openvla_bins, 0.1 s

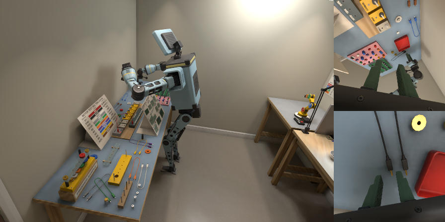R -349 -308 2392, -8 87 49, 27 50 -83, 27. L -330 -289 1749, 2 38 92, -65 -70 30, 30. Base. Camera 995, 8 -87 -49

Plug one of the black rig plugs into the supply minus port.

127 135 131 128 127 127 63 128 128 128 128 128 128 70 128 128 128
